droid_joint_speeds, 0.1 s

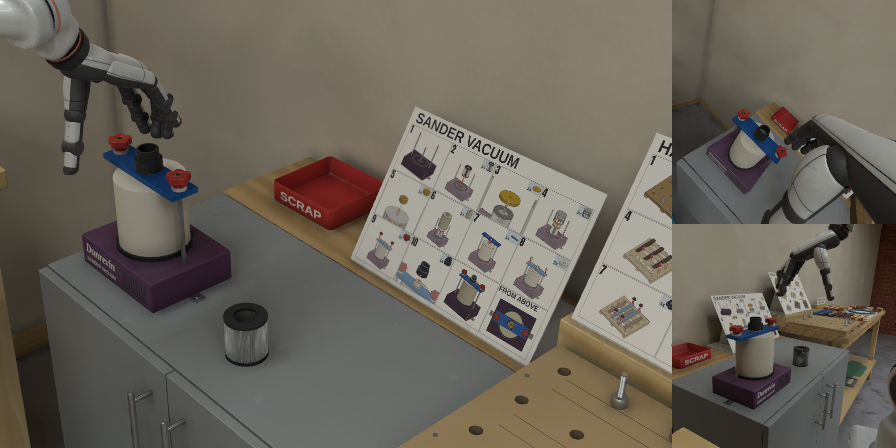R joints 57 -19 107 7 85 -86, 375 -254 331, 0 0 -100, 100 0 0, 136, tips 21 -16 175, 30 148 177, 6 149 178, -18 150 173, -40 147 146. Torso joints 402. Base. Camera -674 -1428 1114, 70 50 -51, 59 -81 1

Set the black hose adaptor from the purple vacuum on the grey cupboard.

[0.00, 0.00, 0.00, 0.00, 0.00, 0.00, 0.00, 0.000, 0.000, 0.000, 0.000, 0.000, 0.000, 0.000, 0.000, 0.000, 0.000, 0.000, 0.000, 0.000, 0.000, 0.000, 0.000, 0.053, -0.060, 0.00]
